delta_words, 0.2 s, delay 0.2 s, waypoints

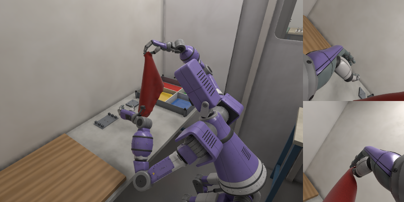R -44 366 1175, -79 61 -10, -61 -79 8, 0, tips 15 43 123, 21 54 125, 4 49 125, -13 48 121. L -171 655 1003, -6 13 99, 100 0 6, 40, tips 15 -19 125, 21 -74 126, 4 -74 125, -13 -75 122. Base. Camera 1760, -1 52 85, 100 2 0

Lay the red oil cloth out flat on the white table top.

R down 1 away 1 tipaway 0t502515494i499490496m501496498 L left 1 up 4 near 10 tipaway 0 open 1t500500500i500500500m500499500r500500500 B500500500
